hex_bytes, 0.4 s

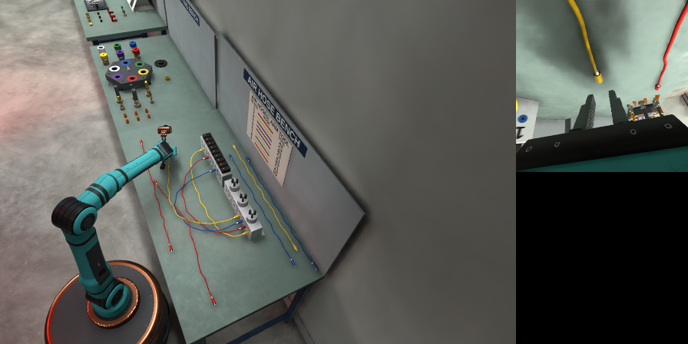R -399 1391 1252, -10 75 66, -99 0 -15, 26. Base. Camera 1450, 7 77 63, 100 -9 0

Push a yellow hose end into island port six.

80E7F8800800800800C48800800800
